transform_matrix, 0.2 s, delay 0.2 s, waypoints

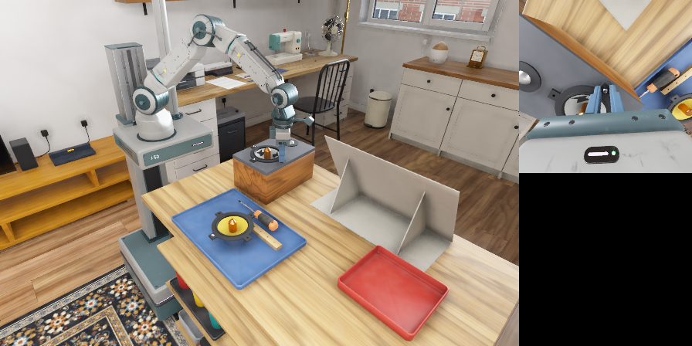R 596 251 158, 0 0 -100, 73 -69 0, 15. Base. Camera 1314 -454 718, -65 54 -53, 64 77 0
matrix: 0.687 0.727 0.002 0.596 0.727 -0.687 0.001 0.251 0.002 0.001 -1.000 0.158; gripper: 0.015
base: 0.000 0.000 0.000

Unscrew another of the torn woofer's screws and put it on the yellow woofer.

matrix: 0.750 0.661 0.003 0.596 0.661 -0.750 -0.001 0.251 0.002 0.003 -1.000 0.157
base: 0.000 0.000 -0.001
